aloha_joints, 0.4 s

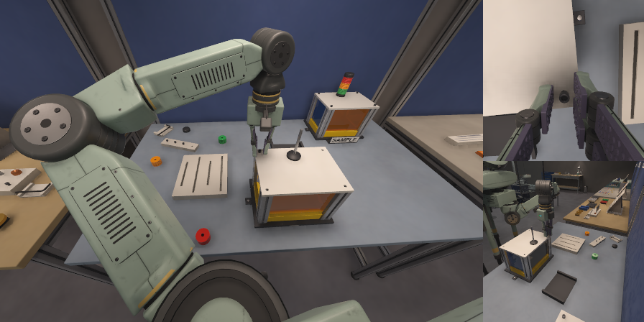R joints -37 115 67 111 58 100 118, 579 -176 186, 0 0 -100, 33 94 0, 19. Torso joints 617. Base. Camera 234 -22 500, 69 -19 -70, -27 -96 0
[-0.653, 2.014, 1.175, 1.942, 1.010, 1.739, 2.052, 0.16, 0.617, 0.000, 0.000, 0.000]

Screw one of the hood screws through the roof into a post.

[-0.653, 2.015, 1.183, 1.939, 1.012, 1.737, 1.077, 0.16, 0.618, 0.000, 0.000, 0.000]
